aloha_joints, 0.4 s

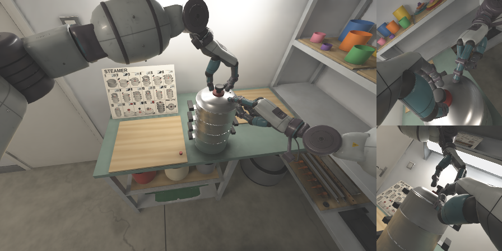R joints 71 90 -79 133 -61 -22 135, 587 -279 271, 63 37 -68, 60 34 73, 0, tips 44 96 117, 40 136 150, 7 50 81. L joints 112 16 -85 87 104 -61 -21, 678 -203 355, -1 1 -100, -1 100 1, 39, tips 22 -28 153, 34 -89 155, 9 -87 155. Torso joints 496. Base. Head -8 47. Camera 182 -10 683, 68 -10 -73, -14 -99 0
[1.950, 0.286, -1.479, 1.517, 1.808, -1.073, -0.369, 0.33, 0.022, -0.028, 0.153, 0.034, -0.089, 0.155, 0.009, -0.087, 0.155, 1.231, 1.572, -1.371, 2.313, -1.063, -0.376, 2.352, 0.00, 0.044, 0.096, 0.117, 0.040, 0.136, 0.150, 0.007, 0.050, 0.081, 0.496, 0.000, 0.000, 0.000, -0.139, 0.821]

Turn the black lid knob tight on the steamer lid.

[2.048, 0.323, -1.592, 1.707, 1.390, -0.990, 0.497, 0.32, 0.022, -0.028, 0.153, 0.033, -0.087, 0.155, 0.009, -0.087, 0.155, 1.234, 1.571, -1.369, 2.309, -1.005, -0.352, 2.295, 0.00, 0.044, 0.096, 0.117, 0.039, 0.120, 0.154, 0.007, 0.050, 0.081, 0.495, 0.000, 0.000, 0.000, -0.140, 0.821]
